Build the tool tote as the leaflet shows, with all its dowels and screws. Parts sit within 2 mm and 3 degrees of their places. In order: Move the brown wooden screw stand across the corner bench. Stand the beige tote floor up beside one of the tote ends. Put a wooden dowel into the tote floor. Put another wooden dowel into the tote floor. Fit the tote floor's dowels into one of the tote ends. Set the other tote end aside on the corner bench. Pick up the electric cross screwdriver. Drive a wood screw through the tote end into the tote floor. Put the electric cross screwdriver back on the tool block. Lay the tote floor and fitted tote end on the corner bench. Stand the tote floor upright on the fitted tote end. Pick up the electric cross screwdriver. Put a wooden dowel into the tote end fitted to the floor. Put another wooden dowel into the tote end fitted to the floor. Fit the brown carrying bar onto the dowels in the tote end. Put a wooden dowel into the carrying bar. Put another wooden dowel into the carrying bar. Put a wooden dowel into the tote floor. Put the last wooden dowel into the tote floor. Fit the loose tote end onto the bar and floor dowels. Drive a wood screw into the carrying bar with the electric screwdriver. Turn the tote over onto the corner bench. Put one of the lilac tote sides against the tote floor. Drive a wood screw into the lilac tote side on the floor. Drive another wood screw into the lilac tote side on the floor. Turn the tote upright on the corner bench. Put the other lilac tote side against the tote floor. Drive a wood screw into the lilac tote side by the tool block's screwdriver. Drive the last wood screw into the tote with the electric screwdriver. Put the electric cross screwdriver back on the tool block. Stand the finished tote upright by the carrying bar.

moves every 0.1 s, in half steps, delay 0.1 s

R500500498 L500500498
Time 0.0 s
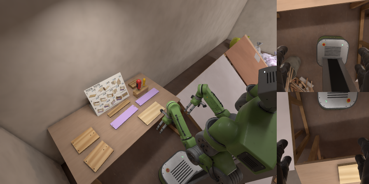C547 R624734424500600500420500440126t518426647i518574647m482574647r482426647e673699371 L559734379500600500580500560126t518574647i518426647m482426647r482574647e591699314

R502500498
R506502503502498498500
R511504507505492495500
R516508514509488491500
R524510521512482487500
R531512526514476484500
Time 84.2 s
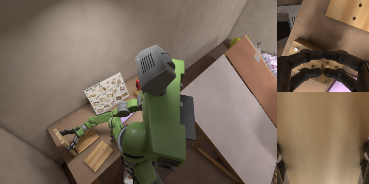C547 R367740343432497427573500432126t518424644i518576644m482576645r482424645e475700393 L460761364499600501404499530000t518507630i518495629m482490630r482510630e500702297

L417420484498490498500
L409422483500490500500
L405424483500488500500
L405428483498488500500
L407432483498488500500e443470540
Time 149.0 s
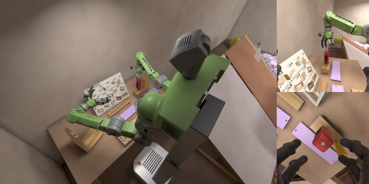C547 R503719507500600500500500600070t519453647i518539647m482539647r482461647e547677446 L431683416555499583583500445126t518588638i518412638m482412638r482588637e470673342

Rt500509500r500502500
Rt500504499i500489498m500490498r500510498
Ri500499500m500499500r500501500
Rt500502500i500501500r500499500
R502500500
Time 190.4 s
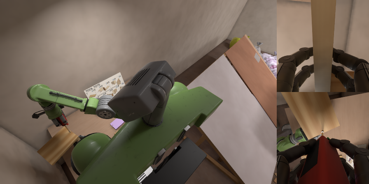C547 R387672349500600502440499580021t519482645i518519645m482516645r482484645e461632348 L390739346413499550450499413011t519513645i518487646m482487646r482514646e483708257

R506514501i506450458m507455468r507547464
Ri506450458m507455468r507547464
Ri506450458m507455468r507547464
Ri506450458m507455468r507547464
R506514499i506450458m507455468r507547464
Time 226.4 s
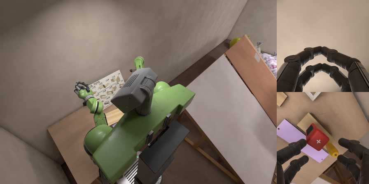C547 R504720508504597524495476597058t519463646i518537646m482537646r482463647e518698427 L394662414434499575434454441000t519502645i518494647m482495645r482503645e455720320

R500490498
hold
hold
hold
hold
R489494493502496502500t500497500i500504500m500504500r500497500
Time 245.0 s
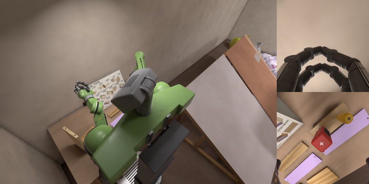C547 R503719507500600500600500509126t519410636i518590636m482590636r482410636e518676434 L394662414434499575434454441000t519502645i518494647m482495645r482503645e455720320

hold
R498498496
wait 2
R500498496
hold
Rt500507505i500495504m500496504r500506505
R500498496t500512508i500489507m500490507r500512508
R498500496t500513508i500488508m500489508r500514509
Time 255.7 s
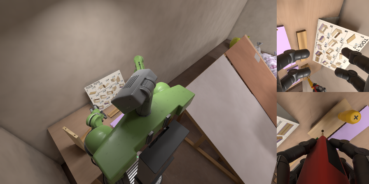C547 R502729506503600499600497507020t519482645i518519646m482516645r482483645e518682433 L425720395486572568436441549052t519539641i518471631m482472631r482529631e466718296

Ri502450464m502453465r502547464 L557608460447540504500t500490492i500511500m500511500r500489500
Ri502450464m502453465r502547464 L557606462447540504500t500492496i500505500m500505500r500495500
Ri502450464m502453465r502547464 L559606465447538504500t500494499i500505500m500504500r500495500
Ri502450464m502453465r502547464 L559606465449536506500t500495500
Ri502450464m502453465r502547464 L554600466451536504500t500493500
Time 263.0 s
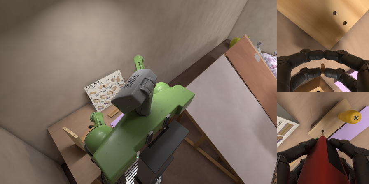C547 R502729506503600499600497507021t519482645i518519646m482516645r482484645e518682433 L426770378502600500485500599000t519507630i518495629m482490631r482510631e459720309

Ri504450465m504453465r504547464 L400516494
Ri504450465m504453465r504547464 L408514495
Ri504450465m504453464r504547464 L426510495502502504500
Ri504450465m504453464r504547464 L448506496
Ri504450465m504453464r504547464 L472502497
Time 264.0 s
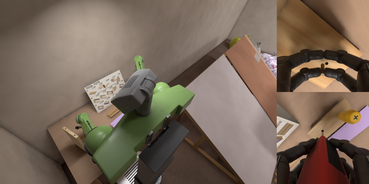C547 R502729506503600499600497507021t519482645i518519646m482516645r482484645e518682433 L399775377500600500488500599000t519507630i518495629m482490631r482510631e449722319

Ri504450465m504453464r504547464 L500506504500502500500
Ri504450465m504453464r504547464 L501508506
Ri504450465m504453464r504547464 L503508508
Ri504450465m504453464r504547464 L503506506
Ri504450465m504453464r504547464
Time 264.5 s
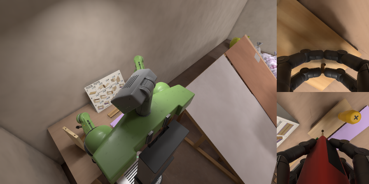C547 R502729506503600499600497507021t519482645i518519646m482516645r482484645e518682433 L399776379500600500489500599000t519507630i518495629m482490631r482510631e448722320

Ri504450465m504453464r504547464
Ri504450465m504453464r504547464
Ri504450465m504453464r504547464
Ri504450465m504453464r504547464 L502500498
Ri504450465m504453464r504547464 L504504498
Ri504450465m504453464r504547464 L504508498
Ri504450465m504453464r504547464 L502510498
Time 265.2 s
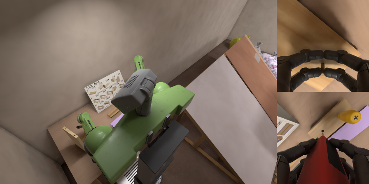C547 R502729506503600499600497507021t519482645i518519646m482516645r482484645e518682433 L399777379500600500489500599000t519507630i518495629m482490631r482510631e448722320

Ri504450465m504453464r504547464 L498508498
Ri504450465m504453464r504547464 L498504498502500500500
Ri504450465m504453464r504547464
Ri504450465m504453464r504547464 L500502496
Ri504450465m504453464r504547464
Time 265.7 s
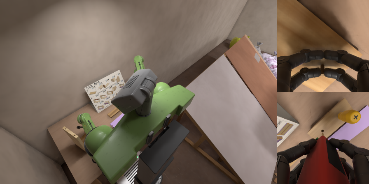C547 R502729506503600499600498507021t519482645i518519646m482516645r482484645e518682433 L399778380500600501489499599000t519507630i518495629m482490631r482509630e449723320

Ri504450465m504453464r504547464 Lt500499499i500502498m500505497r500495497
Ri504450465m504453464r504547464 Lt500503500i500497500m500501499r500500499
Ri504450465m504453464r504547464 Lt500507501i500491501m500496500r500505500
Ri504450465m504453464r504547464 Lt500508501i500490501m500494500r500506500
Ri504450465m504453464r504547464 Lm500494501r500506501
Ri504450465m504453464r504547464 Li500496501m500496500
Ri504450465m504453464r504547464
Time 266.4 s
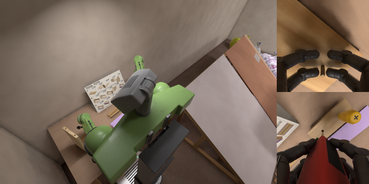C547 R502729506503600499600497507021t519482645i518519646m482516645r482484645e518682433 L399779380500600501489499599013t519515631i518486630m482485630r482515630e449723319

Ri504450465m504453464r504547464
Ri504450465m504453464r504547464 L500498498
Ri504450465m504453464r504547464 L500496498
Ri504450465m504453464r504547464 L500488496
Ri504450465m504453464r504547464 L500480496500498500500
Ri504450465m504453464r504547464 L500476496
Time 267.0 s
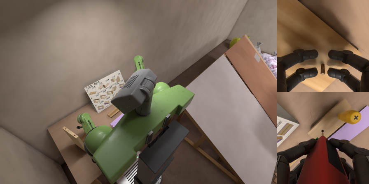C547 R502729506503600499600497507021t519482645i518519646m482516645r482484645e518682433 L400777379500600501489499599016t519516630i518484631m482484630r482516631e449723319

Ri504450465m504453464r504547464 L500480498
Ri504450465m504453464r504547464 L502486498
Ri504450465m504453464r504547464
Ri504450465m504453464r504547464 L500498496
Ri504450465m504453464r504547464
Ri504450465m504453464r504547464
Ri504450465m504453464r504547463 Lt500494500i500505500m500505500r500495500
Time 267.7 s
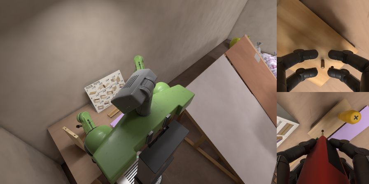C547 R502729506503600499600497507021t519482645i518519646m482516645r482484645e518682433 L400774379500600500488500599016t519516630i518484631m482484630r482516631e449721320

Rt497535479i504450465m504453464r504547463
Ri504450465m504453464r504547464 Lt500494500i500505500r500494500
Ri504450465m504453464r504547464 Lt500496500i500505500m500505500r500494500
Ri504450465m504453464r504547464 Li500505500m500505500r500494500
Ri504450465m504453464r504547464 Lt500497500i500505500m500505500r500494500
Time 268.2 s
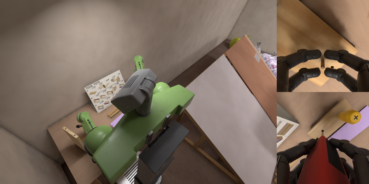C547 R502729506503600499600497507021t519482645i518519646m482516645r482484645e518682433 L400774379500600500488500599002t519509631i518490631m482489630r482510631e449721320

Ri504450465m504453464r504547464 Lt500496500i500505500m500505500
Ri504450465m504453464r504547464 Lt500500499i500501499m500501500r500498499
Ri504450465m504453464r504547464 Lt500494496i500510494m500510495r500490494
Ri504450465m504453464r504547464 L500502498t500487490i500521484m500521485r500478484
Ri504450465m504453464r504547464 Lt500480484i500529474m500529474r500470473
Ri504450465m504453464r504547464 L500504496t500479483i500530472m500530472r500470471
Ri504450465m504453464r504547464 L500502496500502500500r500470471
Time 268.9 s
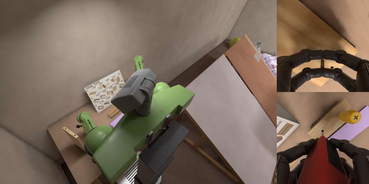C547 R502729506503600499600497507021t519482645i518519646m482516645r482484645e518682433 L400774380500600500488500599000t519505629i518495630m482494630r482504630e449721320

Ri504450465m504453464r504547464
Ri504450465m504453464r504547464
Ri505450465m504453464r504547464
Ri505450465m504453464r504547464
Ri505450465m504453464r504547464 L498504496
Ri505450465m504453464r504547464 L498510496
Ri505450465m504453464r504547464 L500518498
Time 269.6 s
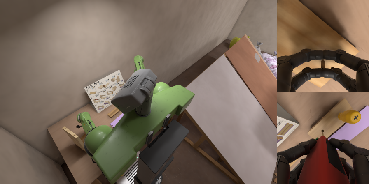C547 R502729506503600499600497507021t519482645i518519646m482516645r482484645e518682433 L400775379500600500489500599000t519505629i518495629m482494630r482504630e449722320

Ri505450465m504453464r504547464 L500524498
Ri505450465m504453464r504547464 L500530496m500530473r500470472
Ri505450465m504453464r504547464 L500536496
Ri505450465m504453464r504547464 L500536496m500530474
Ri505450465m504453464r504547464 L503536494r500470474
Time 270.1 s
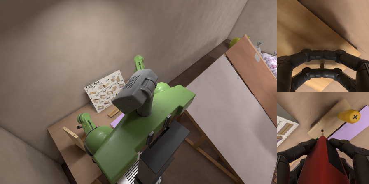C547 R503729506502600499600498507021t519482645i518519646m482516645r482484645e518682433 L399778380500600501489499599000t519505629i518495629m482494628r482504629e448723320

Ri505450465m504453464r504547464 L503536494m500531476
Ri505450465m504453464r504547464 Lr500471476
Ri505450465m504453464r504547464 Lm500531477
Ri505450465m504453464r504547464 L503534492
Ri505450465m504453464r504547464
Ri505450465m504453464r504547464 L503530492t499483486i500527476m500528481r500474480
Ri505450465m504453464r504547464 L503524492t499493493i500514489m500516492r500487492
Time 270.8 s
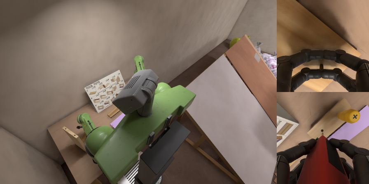C547 R503729506502600499600498507021t519482645i518519646m482516645r482484645e517682433 L399778380501600502489498599000t519505629i518495629m482492627r482503627e448723320

Ri505450466m504453464r504547464 L503510494t500506500i500496499m500498501r500505501
Ri505450466m504453464r504547464 L505488495t500511502i500489501m500491504r500512503
Ri505450466m504453464r504547464 L515468494498498502500r500512504
Ri505450465m504453464r504547464 L533450492500494502500t500506501r500509503
R505494495i505450465m504453464r504547464 L562456487500490500500i500496501m500497501
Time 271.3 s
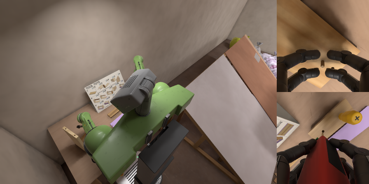C547 R502729507503600499600497507021t519482645i518519646m482516645r482484645e517682433 L401774380501600500488500599012t518515631i518487630m482486630r482514630e449722320

Ri505450465m504453464r504547464 L590472484500486500500
Ri505450465m504453463r504547463 L609488485500482500500
Ri505450465m504453463r504547463 L619496484500482498500
Ri505450465m504453463r504547463 L621498482498480498500
Ri505450465m504453464r504547464 L623498482498480498500
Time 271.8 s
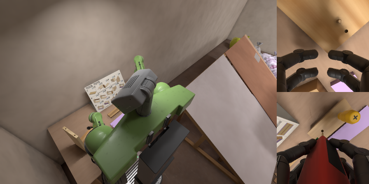C547 R502729506503600499600498507021t519482645i518519646m482516645r482484645e518682433 L423769377499600501476499597016t518516630i518484631m482484631r482516631e459719309

Ri505450465m504453464r504547464 L619498482500482498500
Ri505450465m504453463r504547463 L613498483500482496500
Ri505450465m504453463r504547463 L592496485500486496500
Ri505450465m504453463r504547463 L566498490500490498500
Ri505450465m504453463r504547463 L537500494500494498500
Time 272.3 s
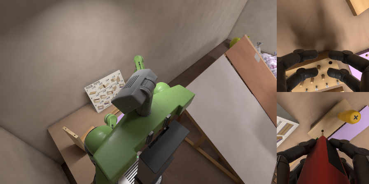C547 R502729506503600499600497507021t519482645i518519646m482516645r482484645e518682433 L453768373499600501460499592016t518516630i518484631m482484631r482516631e463715296

Ri505450465m504453463r504547463 L517500496
Ri505450465m504453463r504547463
Ri505450465m504453463r504547463
Ri505450465m504453463r504547463
Ri505450465m504453463r504547463 L500502498
Ri505450465m504453463r504547463 L500508498
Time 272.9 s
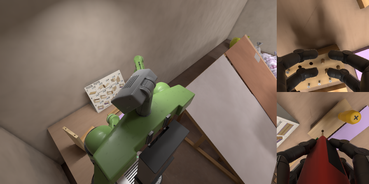C547 R502729506503600499600497507021t519482645i518519646m482516645r482484645e518682433 L457768372500600500458500591016t518516630i518484631m482484631r482516631e462715295

Ri505450465m504453463r504547463 L498516496
Ri505450465m504453463r504547463 L498522496
Ri505450465m504453463r504547463 L498524496
Ri505450465m504453463r504547463 L500524496
Ri505450465m504453463r504547463 L500522496
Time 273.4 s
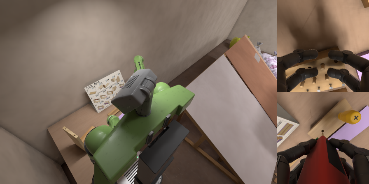C547 R502729506503600499600497507021t519482645i518519646m482516645r482484645e518682433 L456772372500600500458500591016t518516630i518484631m482484631r482516631e462716295

Ri505450465m504453463r504547463 L500514498500500500500
Ri505450465m504453463r504547463 L500508498
Ri505450465m504453463r504547463
Ri505450465m504453463r504547463 L500500496
Ri505450465m504453463r504547463
Ri505450465m505453463r504547463
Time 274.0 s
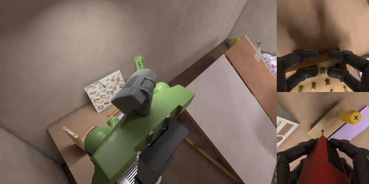C547 R502729506503600499600497507021t519482645i518519646m482516645r482484645e518682433 L457776372500600500458500591016t518516630i518484631m482484631r482516631e462718295

Ri505450465m505453463r504547463 Lt500494500i500505500m500505500r500495500
Ri505450465m505453463r504547463
Ri505450465m505453463r504547463 Li500505500m500505500r500495500
Ri505450465m505453463r505547463 Lt500496500i500505500m500505500r500495500
Ri505450465m505453463r505547463 Li500505500m500505500r500495500
Ri505450465m505453463r505547463 Lt500497501i500505500m500500499r500500499
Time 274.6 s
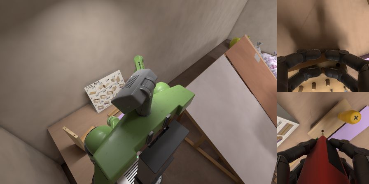C547 R502729506503600499600497507021t519482645i518519646m482516645r482484645e518682433 L457776372500600500458500591004t518509630i518489631m482489631r482511631e462718295

Ri505450465m505453463r505547463 Lt500497500i500505500m500500499r500500499
Ri505450465m505453463r505547463 Lt500501500i500501500m500502499r500498499
Ri505450465m505453463r505547463 Lt500499498i500503497m500506497r500494497
Ri505450465m505453463r505547463 Lt500498498i500504497m500508497r500492497
Ri505450465m505453463r505547463 Li500504497
Ri505450465m505453463r505547463
Ri505450465m505453463r505547463
Ri505450465m505453463r505547463
Ri505450465m505453463r505547463
Ri505450465m505453463r505547463
Ri505450465m505453463r505547463
Ri505450465m505453463r505547463
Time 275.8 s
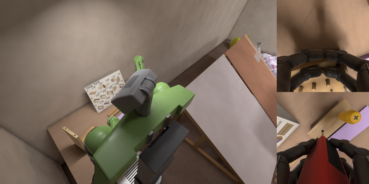C547 R502729506503600499600497507021t519482645i518519646m482516645r482484645e518682433 L457776372500600500458500591000t518507630i518494630m482491631r482510631e462718295

Ri505450465m505453463r505547463
Ri505450465m505453463r505547463 L500498498
Ri505450465m505453463r505547463 L500494498
Ri505450465m505453463r505547463 L500488496
Ri505450465m505453463r505547463 L500480496
Ri505450465m505453463r505547463 L496472498500498500500
Ri505450465m505453463r505547463 L490468499500496500500
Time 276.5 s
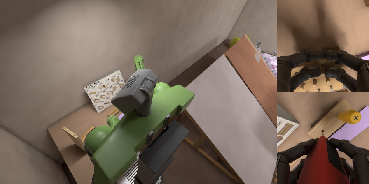C547 R502729506503600499600497507021t519482645i518519646m482516645r482484645e518682433 L457773372500600500458500591000t518507630i518494630m482491631r482510631e462717295

Ri505450465m505453463r505547463 L476470501500492500500
Ri505450465m505453463r505547463 L455480505500486500500
Ri505450465m505453463r505547463 L433492508500478500500
Ri505450465m505453463r505547463 L414504510500472500500
Ri505450465m505453463r505547463 L404510513500470500500
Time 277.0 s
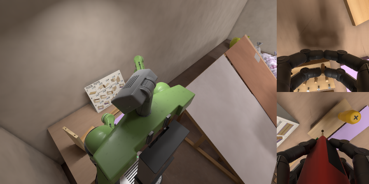C547 R502729506503600499600498507021t519482645i518519646m482516645r482484645e518682433 L445768374501600500447500585000t518507630i518494630m482491631r482510631e463715298

Ri505450465m505453463r505547463 L402514513500468502500
Ri505450465m505453463r505547463 L402516513502468502500
Ri505450465m505453463r505547463 L402518511502468502500
Ri505450465m505453463r505547463 L406516511502470502500
Ri505450465m505453463r505547463 L412516510500472504500
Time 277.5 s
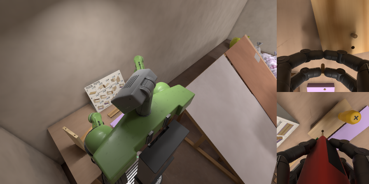C547 R502729506503600499600498507021t519482645i518519646m482516645r482484645e518682433 L420773378502600500426501567000t518507630i518494630m482491631r482510631e459717309

Ri505450465m505453463r505547463 L428512510502476504500
Ri505450465m505453463r505547463 L451508506502484502500
Ri505450465m505453463r505547463 L476504501502492502500
Ri505450465m505453463r505547463 L490500499500496502500
Ri505450465m505453463r505547463 L498498498
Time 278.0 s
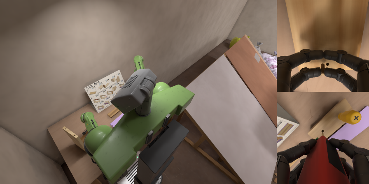C547 R502729506503600499600497507021t519482645i518519646m482516645r482484645e518682433 L406775380500600500416500555000t518507630i518494630m482491631r482510631e452717317

Ri505450465m505453463r505547463
Ri505450465m505453463r505547463
Ri505450465m505453463r505547463
Ri505450465m505453463r505547463 L500498498502506500500
Ri505450465m505453463r505547463 L500494498502512500500
Ri505450465m505453463r505547463 L502488500500522500500
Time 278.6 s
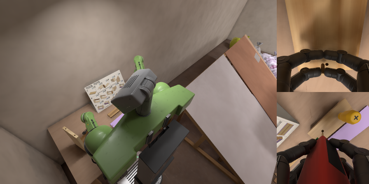C547 R502729506503600499600497507021t519482645i518519646m482516645r482484645e518682433 L406775380500600500417500556000t518507630i518494630m482491631r482510631e452718317

Ri505450465m505453463r505547463 L502480502500532500500
Ri505450465m505452463r505547463 L502476502500540500500
Ri505450465m505452463r505547463 L502476502500546500500
Ri505450465m505453463r505547463 L500478502500548500500
Ri505450465m505453463r505547463 L498484504500548500500
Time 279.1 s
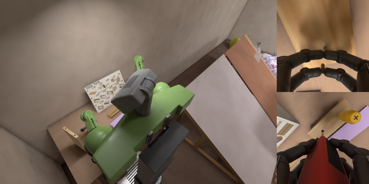C547 R502729506503600499600497507021t519482645i518519646m482516645r482484645e518682433 L407770381500600500437500578000t518507630i518494630m482491631r482510631e452717318

Ri505450465m505453463r505547463 L492498503500548500500
Ri505450465m505452463r505547463 L488510503500546500500
Ri505450465m505452463r505547463 L484522502500542500500
Ri505450465m505452463r505547463 L483526504502538500500
Ri505450465m505453463r505547463 L486524502502528500500
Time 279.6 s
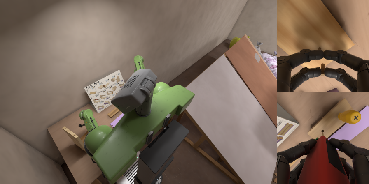C547 R502729506503600499600497507021t519482645i518519646m482516645r482484645e518682433 L405771383500600500474500597000t518507630i518494630m482491631r482510631e450718320

Ri505450465m505452463r505547463 L490516499502518500500
Ri505450465m505452463r505547463 L494508497
Ri505450465m505452463r505547463
Ri505450465m505452463r505547463 L500498498
Ri505450465m505452463r505547463 L500498498500500500500
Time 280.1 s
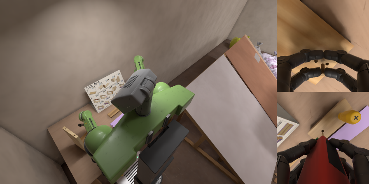C547 R502729506503600499600497507021t519482645i518519646m482516645r482484645e518682433 L402775383500600501488499599000t518507630i518494630m482491631r482510631e449721321

Ri505450465m505452463r505547463
Ri505450465m505452463r505547463
Ri505450465m505452463r505547463
Ri505450465m505452463r505547463 L502502502
Ri505450465m505452463r505547463 L501504506
Ri505450465m505452463r505547463 L501504508500500502500
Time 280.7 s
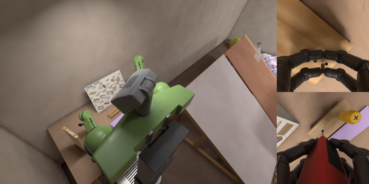C547 R502729506503600499600497507021t519482645i518519646m482516645r482484645e518682433 L402775384501600501489499599000t518507630i518494630m482491631r482510631e448720321

Ri505450465m505452463r505547463 L501504508
Ri505450465m505452463r505547463 L502504504
Ri505450465m505452463r505547463
Ri505450465m505452463r505547463
Ri505450465m505452463r505547463
Ri505450465m505452463r505547463
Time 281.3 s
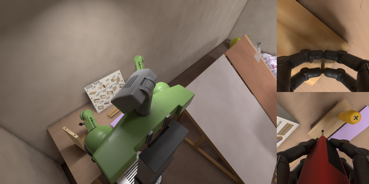C547 R502729506503600499600497507021t519482645i518519646m482516645r482484645e518682433 L402776386500600500489500599000t518507630i518494630m482491631r482510631e448721323

Ri505450465m505452463r505547463 L502502498
Ri505450465m505452463r505547463 L504508498500498498500
Ri505450465m505452463r505547463 L504510498
Ri505450465m505452463r505547463 L500508498
Ri505451465m505452463r505547463 L500506498
Ri505451465m505452463r505547463 L500502496500500500500
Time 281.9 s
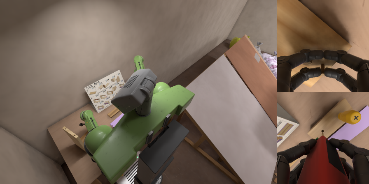C547 R502729506503600499600497507021t519482645i518519646m482516645r482484645e518682433 L403778386501600500488500599000t518507630i518494630m482490631r482510631e448721323

Ri505450465m505452463r505547463
Ri505450465m505452463r505547463
Ri505450465m505452463r505547463
Ri505451465m505452463r505547463 Lt500501500i500500499m500503498r500497498
Ri505451465m505452463r505547463 Lt500506500i500494500m500498499r500502499
Ri505451465m505452463r505547463 Lt500508501i500490501m500494500r500506500
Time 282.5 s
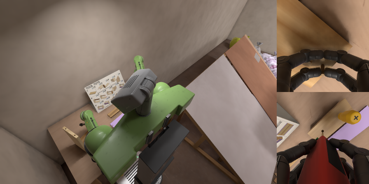C547 R502729506503600499600497507021t519482645i518519646m482516645r482484645e518682433 L403778386501600500488500599000t518507630i518494630m482491631r482510631e448721323

Ri505450465m505452463r505547463 Lt500507501m500493500r500506500
Ri505451465m505452463r505547463 Lr500505500
Rt498535480i505451465m505452463r505547463 Lt500502500m500498500r500502500
Ri505451465m505452463r505547463
Ri505451465m505452463r505547463
Ri505451465m505452463r505548463 L500496498
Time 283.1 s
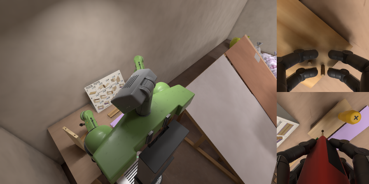C547 R502729506503600499600497507021t519482645i518519646m482516645r482484645e518682433 L403779386501600500488500599015t518516631i518485631m482484631r482516631e448721323

Ri505451465m505452463r505548463 L500492498
Ri505451465m505452463r505548463 L500484498
Ri505451465m505452463r505548463 L500478496
Ri505451465m505452463r505548463 L500478496500502502500
Ri505451465m505452463r505548463 L500482498
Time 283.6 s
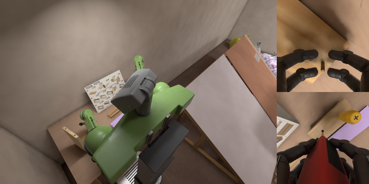C547 R502729506503600499600497507021t519482645i518519646m482516645r482484645e518682433 L403775386500600500488500599016t518516631i518484631m482484631r482516631e448720323

Ri505451465m505452463r505548463
Ri505451465m505452463r505548463
Ri505451465m505452463r505548463
Ri505451465m505452463r505548463
Ri505451466m505452463r505548463 Lt500496500i500503500m500503500r500497500
Ri505451466m505452463r505548463 Lt500494500i500505500m500505500r500495500
Ri505451466m505452463r505548463 Li500505500m500505500r500495500
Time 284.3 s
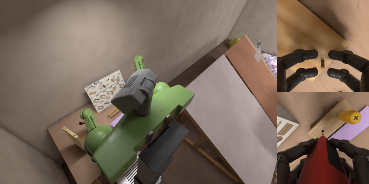C547 R502729506503600499600497507021t519482645i518519646m482516645r482484645e518682433 L403774386500600500489500599015t518515631i518485631m482484631r482516631e448720323

Ri505451466m505452463r505547463 Lt500496500i500505500m500505500r500495500
Ri505451466m505452463r505547463 Lt500497500i500505500m500505500r500495500
Ri505451466m505452463r505548464 Lt500497500i500505500m500505500r500495500
Ri505451466m505452463r505548464 Lt500496500i500505500m500505500r500495500
Ri505451466m505452463r505548463 Lt500496500m500504500r500496500
